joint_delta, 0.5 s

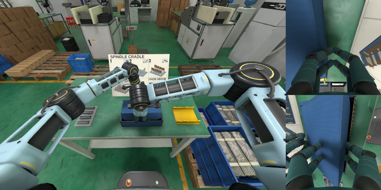R joints 99 17 -102 113 -105 80 97, 419 13 108, 33 1 -94, -94 -2 -33, 55, tips 19 -35 131, 19 36 131, -19 35 131, -19 -36 131. L joints 75 13 -76 63 -98 81 49, 563 9 69, 1 -26 -97, 100 2 0, 0, tips 18 5 131, 19 -6 131, -19 -5 130, -19 6 130. Torso joints 652. Base. Head 0 47. Camera 133 0 551, 68 0 -73, 0 -100 0

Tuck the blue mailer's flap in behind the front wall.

R487501512478544502469481t500507500i500491499m500491499r500512499 L500502500504500500502500t500488494i500516492m500515492r500486492 B500500500
